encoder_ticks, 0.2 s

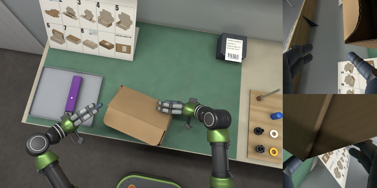R joints -12 15 81 25 -69 -92, 602 61 856, 10 93 -35, -43 36 83, 74, tips 0 -45 145, 12 46 146, -12 44 146. L joints 44 -2 103 63 -88 -93, 513 316 976, 65 -73 21, 32 1 -95, 66, tips 0 43 146, 12 -40 146, -12 -41 147. Torso joints 604. Base. Camera 391 128 1760, 25 4 -97, 19 -98 1
1913,2219,2975,2334,1258,1003,74,0,-45,145,12,46,146,-12,44,146,2552,2023,3217,2761,1049,992,66,0,43,146,12,-40,146,-12,-41,147,604,0,0,2048

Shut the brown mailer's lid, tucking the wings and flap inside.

1905,2203,2994,2317,1282,998,72,0,-44,146,12,44,146,-12,45,146,2530,2014,3289,2746,967,1169,66,0,42,146,12,-41,146,-12,-41,147,604,0,0,2048
